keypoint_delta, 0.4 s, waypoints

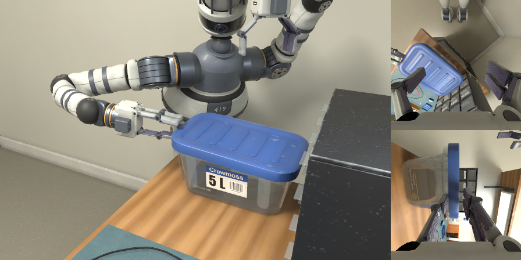R -54 361 758, 96 8 -27, 7 -100 -4, 33. L 180 198 857, 0 100 0, 95 0 32, 120. Camera 511, 0 44 90, 100 0 0

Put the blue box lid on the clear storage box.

R499520500 L500500500
